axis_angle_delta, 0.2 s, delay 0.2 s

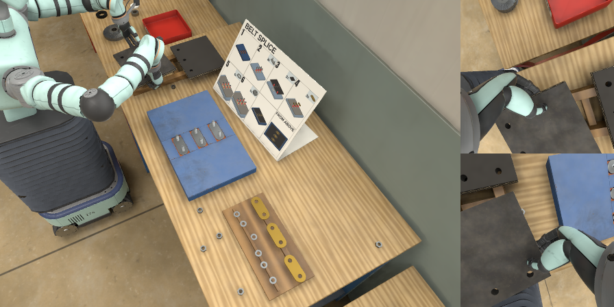R 477 -212 938, -36 68 -64, 30 -56 -77, 13, tips 12 26 104, 18 52 105, 3 51 105. L 508 -24 941, 36 -68 -64, 30 -57 77, 12, tips 13 -29 104, 17 -54 105, 3 -53 106. Base. Camera 323 -1217 1887, 25 50 -83, 90 -44 0

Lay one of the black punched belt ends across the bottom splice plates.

right position: 1.0 0.0 0.2; rotation: -0.03 -0.03 1.00 10.1; gripper: 0.0; thumb: 0.2 1.5 -0.5; index: -0.1 -1.0 -0.3; middle: 0.0 -0.5 -0.2
left position: -2.2 0.3 0.2; rotation: -0.01 0.02 1.00 9.9; gripper: 0.0; thumb: 0.2 -1.4 -0.5; index: 0.0 1.0 -0.3; middle: 0.0 0.6 -0.2
